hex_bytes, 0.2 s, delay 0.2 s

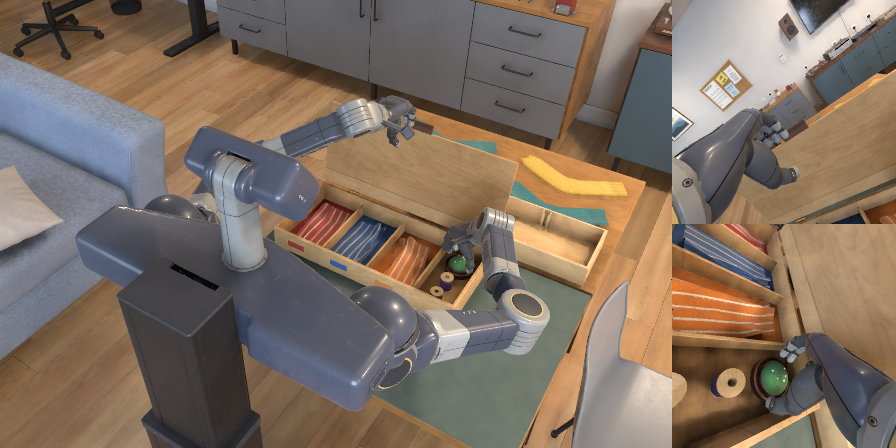R 312 1159 1188, 11 99 5, -38 0 93, 66, tips 15 6 124, 24 87 125, 6 87 125, -10 40 64, -22 40 57. L 158 871 1322, 24 90 37, -48 44 -76, 47, tips 14 -16 124, 21 -78 126, 4 -78 125, -13 -78 122, -28 -81 109. Base. Camera 1207, 0 66 75, 100 0 0

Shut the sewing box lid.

80679C6E38008008004F3800800800800800800800800800800800800800800800800800800800800800818800800800800800800800800800800800800800800800800800800
